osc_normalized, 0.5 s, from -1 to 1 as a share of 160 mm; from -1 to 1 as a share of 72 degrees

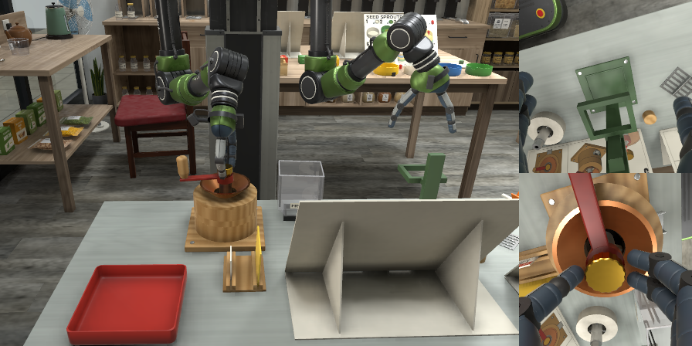R 459 -57 917, -1 1 -100, -98 17 1, 40, tips 0 -29 145, 12 28 146, -12 28 146. L 365 448 990, 0 0 -100, 36 93 0, 126, tips 0 75 145, 12 -74 147, -12 -74 147. Base. Camera 1419 -36 1356, -90 6 -43, 6 100 1

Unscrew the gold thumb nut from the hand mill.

[0.005, 0.003, 0.002, 0.002, 0.001, -0.339, 0.36, 0.000, 0.000, 0.000, 0.000, 0.000, 0.000, 0.000, 0.000, 0.000, 0.000, 0.000, 0.000, 0.000, 0.000, 0.000, -1.00, 0.000, 0.000, 0.000, 0.000, 0.000, 0.000, 0.000, 0.000, 0.000, 0.000, 0.000, 0.000]
